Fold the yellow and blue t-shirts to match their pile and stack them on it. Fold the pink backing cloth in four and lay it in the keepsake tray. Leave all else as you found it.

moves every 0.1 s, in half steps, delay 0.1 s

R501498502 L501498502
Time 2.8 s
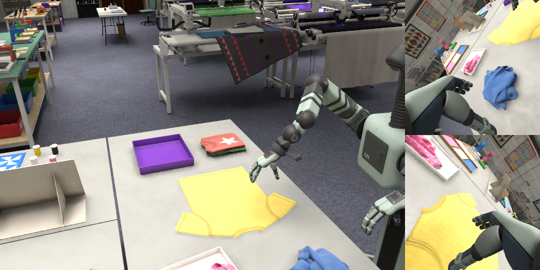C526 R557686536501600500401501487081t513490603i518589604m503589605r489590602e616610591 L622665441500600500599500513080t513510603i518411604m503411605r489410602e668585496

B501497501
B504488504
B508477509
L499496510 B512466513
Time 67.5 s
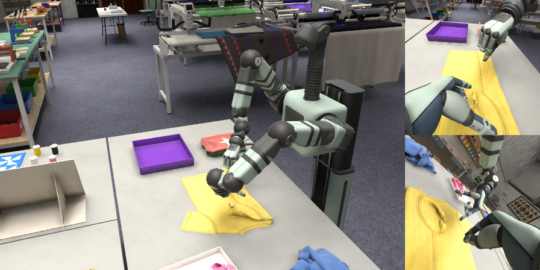C526 R526691559486595473456469416000t511536605i514543606m505537554r491535549e552590618 L526696527571567523558463427060t513511603i513411604m505464563r492466556e564625507

R501472502t502507498i501493498m500500501r500501500e489472495 L503472503e497474497
R502486501m500499503r500500502e489486495 L503486503e497490497
Rm500499504r500499503e494498498
Rt501506498i500495498r500499503
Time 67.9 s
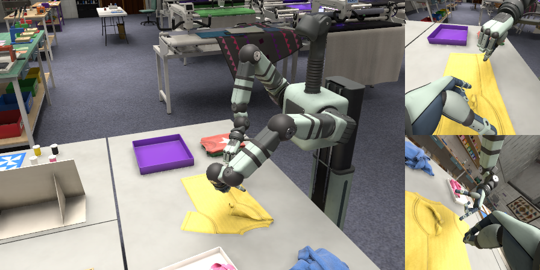C526 R525687559486595473456470416000t512535605i515542605m505537556r491535549e550584617 L526691527571567522558463427060t513511603i513411604m505464563r492466556e563618507

Rt501506498i500496499m500500503r500499503
Rt501505498i500497499
R503498503t501503499i500500501m500500503r500500502
Rt502508498i501495498
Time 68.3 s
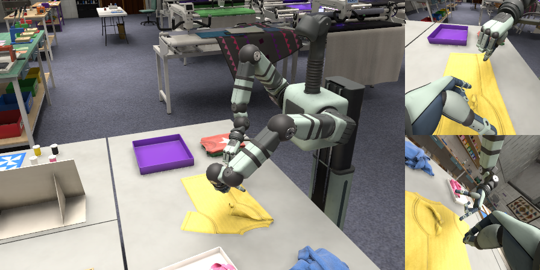C526 R525687559486595473456469416000t512534605i514542605m505536559r492534553e551584617 L526691527571567522558463427060t513511603i513411604m505464563r492466556e563618507

Rt502512496i502490496m500500499r500500499
R496500507500502500500t502514495i502487495m500500497r500500498 L498498501t500498501i500502501
R468506530503510497500t501509497i501491497m500500499r500500499 L473498494493494510500t500499500i500501500
R439512555506520494500t502503499i501496499m500500502r500500502 L445500487488488519500t500494502i500506502m500500498r500500499
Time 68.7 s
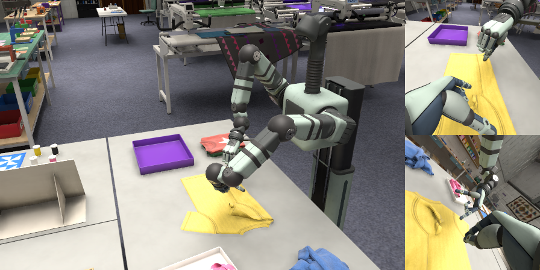C526 R524687560486595473455470416000t511536605i514543606m505536558r492534552e550584617 L525691527570568523559463428059t513510603i513412604m505464563r492466556e563619507

R426514565507524492500t502495500i500504500m500500504r500500503 L433504486487486523500t500498501i500504501m500500499
R424514565507524492500t502499500i500501500r500500503 L434510484486484525500t500495501i500506501
R427514559506524494500t501497500i499503500 L438510483484484524500t500496500i500504500m500500501
R431514554506524494500t500501500i499502500 L443508487484484524500t500494500i500502499
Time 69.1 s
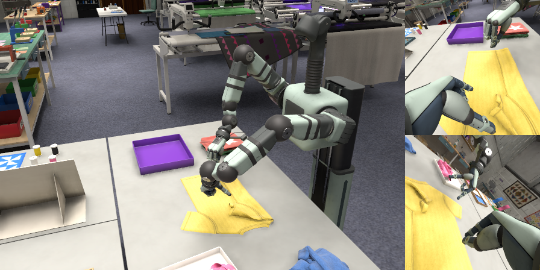C526 R508691573488597480439477424000t512533605i514543605m505536562r492534555e545586624 L510693523555581522572467439050t513505605i513421607m505464562r492466555e562620509

R436516552507526492500t500498500i499507501 L447508488486484525500i500503499r500500501
R443520549507526492500t501502499i500502500 L449510489486486525500t500495500i500503498
R447520544508524494500t501499500i499507501 L454514488484486524500t500496500
R448520539508524494500t501502500i500502500 L459516490484484524500t500495500i500504499
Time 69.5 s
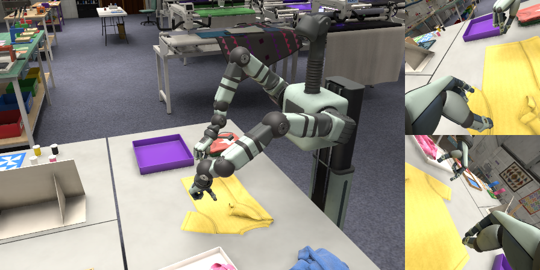C526 R494695585491599487424485436000t512532605i514543605m505536562r492534555e541588627 L497696519537591517584476451041t513499605i513426606m505464562r492466556e560619514

R453520532507524492500t500498500i499507501 L462518493486484525500t500493500
R456522526507524492500t500501500i500501500 L464516493486486525500t500491500i500505500
R462522522506526494500t500497500i499505500 L471518493484486524500t500490500i500504500
R468522517506526494500t500501500i500501500 L476520495485484523500t500491500i500506500
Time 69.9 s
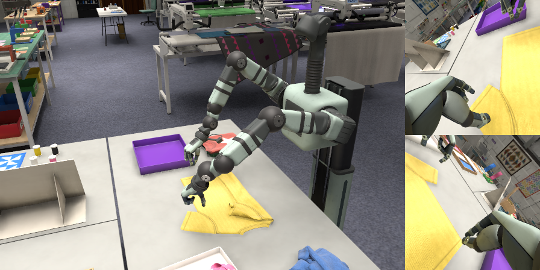C526 R483700591496600494413493451000t513532605i514544606m505536562r492534555e538593625 L488700517518598510592487463030t513491605i513431605m505464563r492466556e558617520

R474522509506524494500t500498500i499506500 L480522496485484523500t500492500
R479524502508522494500t500495500i498512501 L485520495487486523500t500498500i500505500
R484528497506514495500t500491500i498515501 L487522496491490516500t500497500i500505500
R487528496501506498500t500490500i499516500 L487526496t500498499i500504499r500500499
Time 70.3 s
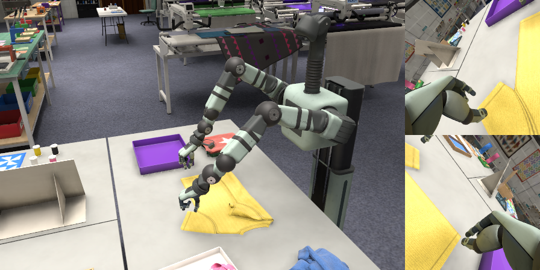C526 R478706593500600499406500466002t513528605i513548607m505536562r492534555e536598621 L483705516501600501597499474020t513483605i513437606m505464563r492466556e556615528

R489530496500504500500i500510499 L489530496500498500500t500492498i500508498m500500498r500500498
R488530498i500503499 L491532495500496500500t499500500i500501500m500499500r500500499
R492530498499502502500i500500499 L494534498500496500500t500497500i500503500m500500499
R496530501499504502500 L498532499t500503501i500498501m500500501r500500501
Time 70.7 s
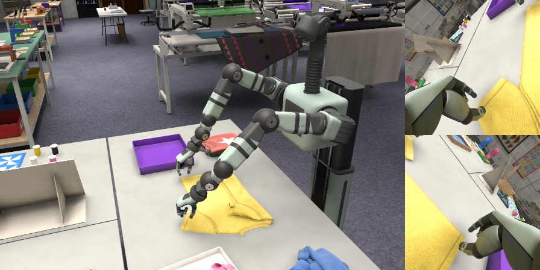C526 R475713592501600499405500469015t513520605i513560606m505537562r492534555e533604619 L480712514500600500597500477014t513479604i513442605m505463562r492466555e555621527

R498518501 L500518500500498500500
R500504500
hold
hold
